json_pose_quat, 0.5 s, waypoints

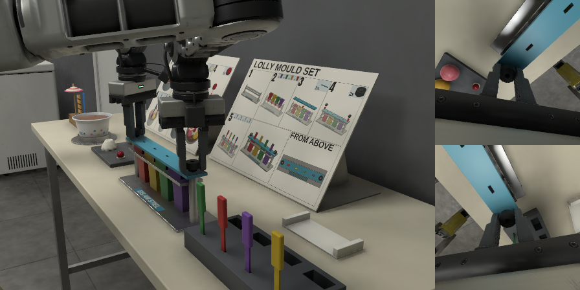R 394 -108 120, 0 -1 -100, 94 -34 0, 25. L 408 182 120, 0 0 -100, -90 -43 0, 24. Base. Camera 12 -776 374, 53 80 -27, 84 -55 -1
{"right": {"position": [0.394, -0.108, 0.120], "rotation": [0.001, 0.818, 0.575, -0.003], "gripper": 0.025}, "left": {"position": [0.408, 0.182, 0.120], "rotation": [0.002, -0.844, 0.536, 0.001], "gripper": 0.024}, "base": [0.000, 0.000, 0.000]}

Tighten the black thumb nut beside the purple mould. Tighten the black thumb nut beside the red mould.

{"right": {"position": [0.395, -0.107, 0.120], "rotation": [0.000, 0.998, 0.060, -0.002], "gripper": 0.000}, "left": {"position": [0.408, 0.180, 0.119], "rotation": [0.003, -0.433, 0.901, -0.001], "gripper": 0.000}}
